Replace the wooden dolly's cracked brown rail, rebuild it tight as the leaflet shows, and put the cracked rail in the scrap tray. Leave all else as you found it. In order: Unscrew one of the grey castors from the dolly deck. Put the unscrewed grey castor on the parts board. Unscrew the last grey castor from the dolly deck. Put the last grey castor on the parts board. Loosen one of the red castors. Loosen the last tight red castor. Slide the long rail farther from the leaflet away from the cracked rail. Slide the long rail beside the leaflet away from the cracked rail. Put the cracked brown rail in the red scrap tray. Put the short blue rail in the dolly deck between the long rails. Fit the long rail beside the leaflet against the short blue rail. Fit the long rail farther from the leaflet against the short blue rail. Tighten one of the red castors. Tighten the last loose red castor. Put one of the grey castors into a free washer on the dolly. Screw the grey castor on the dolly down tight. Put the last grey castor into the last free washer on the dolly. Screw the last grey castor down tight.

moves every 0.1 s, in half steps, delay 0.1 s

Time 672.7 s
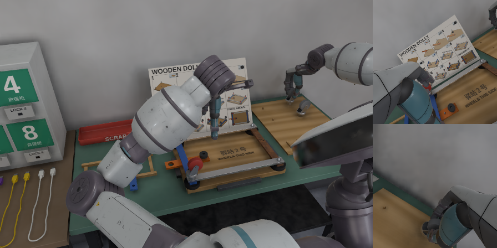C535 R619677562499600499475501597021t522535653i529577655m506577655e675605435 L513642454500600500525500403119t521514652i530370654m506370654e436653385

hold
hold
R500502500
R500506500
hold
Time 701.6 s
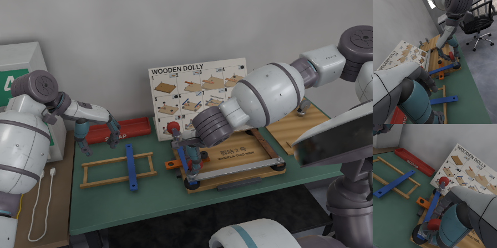C535 R500668431500600500475500597023t521534653i529578654m506578654e613581441 L431642424500600500418500443050t521477653i530407655m506407654e401642317

R499500502500470500500t503526492e534504504
R499500502499462502500
R499500502499460502500t501526492i500484495m501492497
R501500504500460500500e546512506
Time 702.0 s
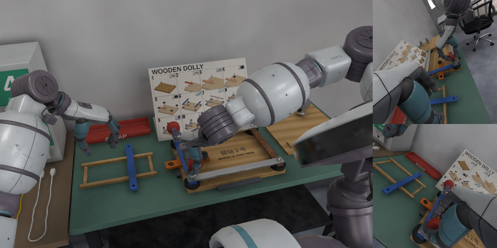C535 R500668431500600500458500591020t523536653i530576653m505576653e618582442 L431642424500600500418500443050t521477653i530407655m506407654e401642317

R501500504498460499500
R499502504498460499500t498526491
R499502504497458501500e541516504
R499502504499458502500
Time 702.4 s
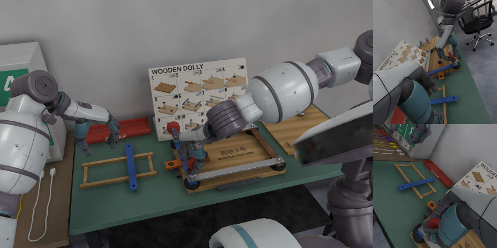C535 R500668431500600500432500574019t525536653i530576653m506575653e628586443 L431642424500600500418500443050t521477653i530407655m506407654e401642316

R499502504499460502500
R499502504500460500500
R498502506498460499500t497526491
R498502506498460499500e523512501
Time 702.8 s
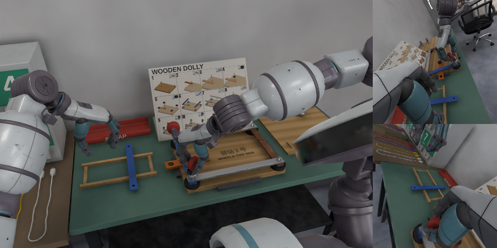C535 R500668431500600501414499551019t524536653i530576654m506575654e634589444 L431642424500600500418500443050t521477653i530407655m506407654e402642316

R499502504498460499500
R499502504500458500500
R499502504498458499500
R498502506498460499500e507520504
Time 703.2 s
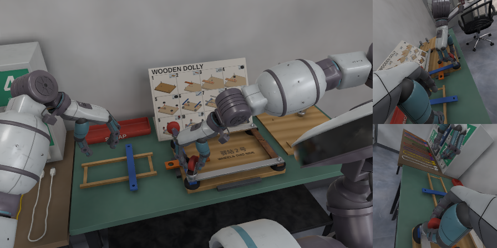C535 R500668431500600501403500524019t523536653i530576654m506576654e637592444 L431642424500600500418500443050t521477653i530407655m506407654e401642317

R496502505498460499500 Le501498498
R497500503500460500500
R497500503500460500500
R499502504498460499500
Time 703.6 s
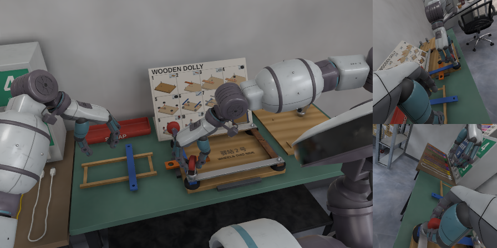C535 R499668431500600501400500496019t523536653i530576654m506576654e637597445 L431642424500600500418500443050t521477653i530407655m506407654e402642316

R497502503498462499500
R497500503498476499500
R499500504500490500500
Rt497526491i499486495m501492497
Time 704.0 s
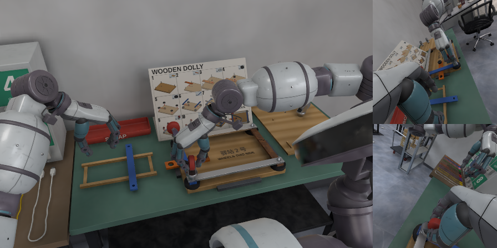C535 R499668431499600499403499475019t523536653i530576654m506576654e636604447 L431642424500600500418500443050t521477653i530407655m506407654e402642316

R499502504501500498500
Rt498519494i499490497m500494498
Rt499507498i500496499m500498499
Rt501500500i500501500m499500500
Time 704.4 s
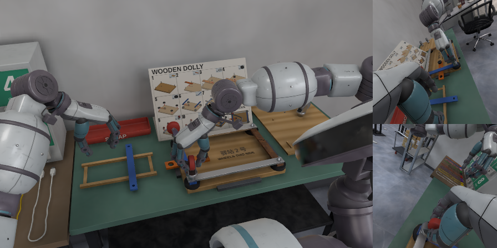C535 R499668431499600500403499475021t523535653i530576654m506577654e636604447 L431642424500600500418500443050t521477653i530407655m506407654e402642316

Rt500499500m500501500
Ri500501500
Rt499500500i500501500m500501500
Rt499498500i500503500m500503500
Rt499494500i500508500m500509500
Rt498489499i499513500m500512500
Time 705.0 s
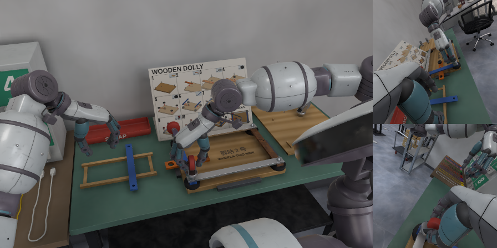C535 R499668432500600500403500475029t523532653i531581654m506581654e636604447 L431642424500600500418500443050t521477653i530407655m506407654e402642316

Rt499489500i499515500m500513500
Rt499489500i499512500m500512500
Rt500490500i500510500m500511500
Rt500490500i500510500m500511500
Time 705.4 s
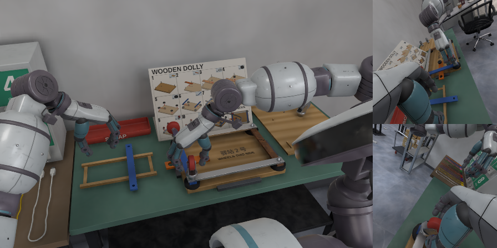C535 R499668432500600500403500475058t521519653i530597654m506597654e636604447 L431642424500600500418500443050t521477653i530407655m506407654e402642316

Rt500491500i500509500m500510500
hold
Rm500503500
hold
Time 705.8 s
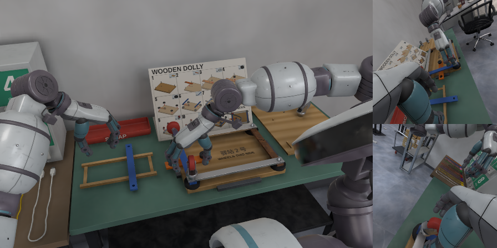C535 R499668432500600500403500475075t521510653i530606654m506606654e636604447 L431642424500600500418500443050t521477653i530407655m506407654e402642316

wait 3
R500498500
R500494500
R499490502
R493486502
R487484502
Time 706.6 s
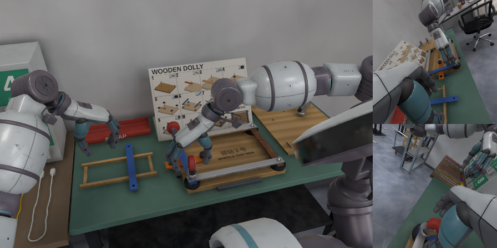C535 R499667432500600500403500475076t521510653i530606654m506606654e636604447 L431642424500600500418500443050t521477653i530407655m506407654e402642316

R480484504
R477488507
R476494509
R476500511e477496501
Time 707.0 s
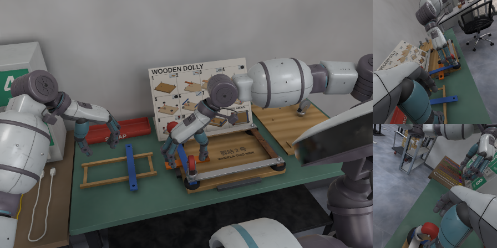C535 R495664433500600500403500475076t521510653i530606654m506606654e631603447 L431642424500600500418500443050t521477653i530407655m506407654e402642316

R474500511
R474500511
R473500506
R472500504
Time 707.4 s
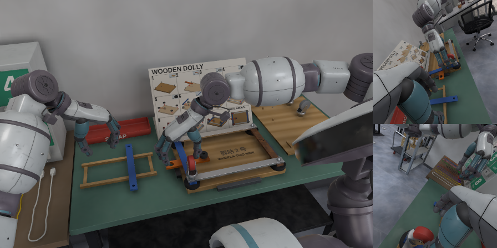C535 R490664435500600500403500475077t522509653i530606654m506606654e626603448 L431642424500600500418500443050t521477653i530407655m506407654e402642316

R471500497
R471500491t500502500
R473498485e475492499
R476498482
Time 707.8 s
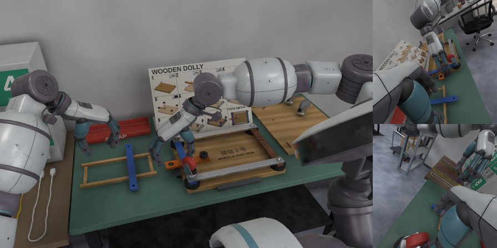C535 R485664435500600500403500475077t521508653i530606654m506606654e622603448 L431642424500600500418500443050t521477653i530407655m506407654e402642316

R482498476t500503500
R487500473
R492500472t501503501i500500501
R494500471e492486498
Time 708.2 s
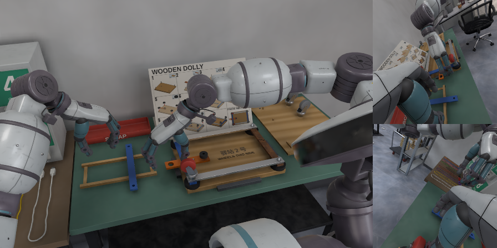C535 R480663430500600500403500475076t520510653i530606654m506606654e617602447 L431642424500600500418500443050t521477653i530407655m506407654e402642317

R501500471
R508500469
R513500471t502500500
R516500476t503499500
